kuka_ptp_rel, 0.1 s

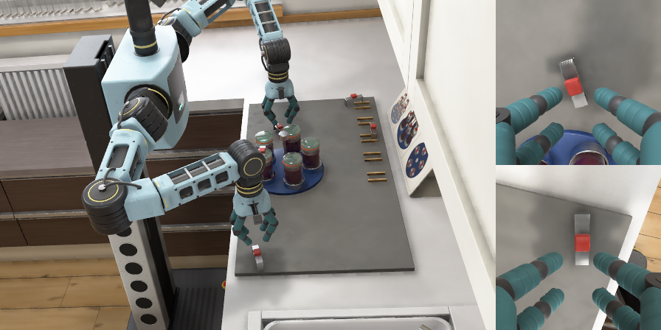R joints 117 102 -118 131 -95 92 16, 328 -384 82, 0 0 -100, -97 -24 -1, 25, tips 19 -21 131, 19 21 131, -19 21 131, -19 -21 131. L joints 121 38 -124 121 -75 66 82, 385 122 84, -1 0 -100, 99 16 -1, 26, tips 18 21 131, 19 -21 131, -19 -21 131, -19 21 131. Torso joints 730. Base. Camera 456 -1433 1064, -10 80 -59, 99 5 -9

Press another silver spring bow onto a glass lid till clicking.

R: PTP_REL {A1 0.06, A2 0.01, A3 0.08, A4 0.01, A5 0.08, A6 0.11, A7 -0.01}
R: GRIP(25.4)
L: PTP_REL {A1 0.85, A2 -0.63, A3 -0.77, A4 -0.18, A5 0.76, A6 -0.64, A7 3.31}
L: GRIP(25.8)
